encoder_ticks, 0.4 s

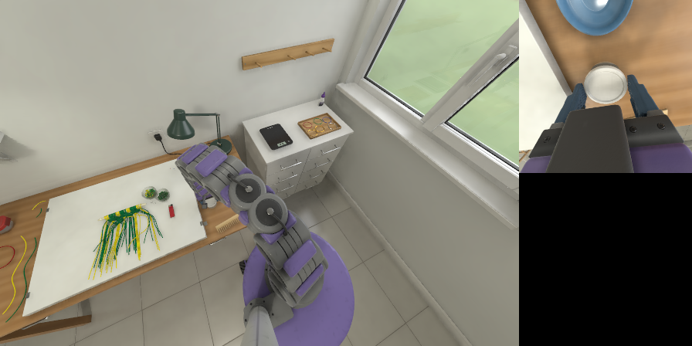R joints -17 25 -6 19 6 9 23, 534 219 48, 0 -1 -100, 0 -100 1, 69. Torso joints 180. Camera 40 117 981, 51 -21 -84, -38 -92 0
1854,2332,1980,2269,2120,2151,2309,69,180

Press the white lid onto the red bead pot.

1856,2336,1979,2267,2118,2150,2312,59,180
